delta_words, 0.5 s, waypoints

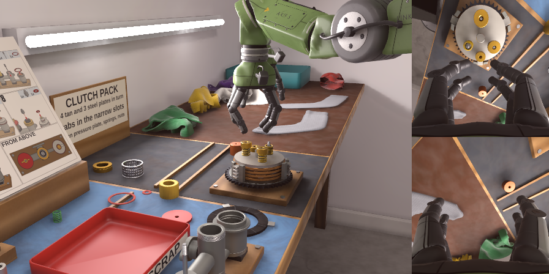R 145 250 1173, 0 100 0, -81 0 -59, 126, tips 18 -74 147, 18 74 146, -18 74 146, -18 -74 147. L 107 266 949, 0 100 0, -99 0 -10, 34, tips 19 25 147, 18 -25 146, -18 -25 146, -18 25 146. Base. Camera 391, 0 29 96, 100 1 0

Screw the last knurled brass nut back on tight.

R right 0 ccw 1t500500500i500500500m500499501r500500500 L down 42 tipaway 0 close 9t500496500i500502500m500502500r500498500 B500500500
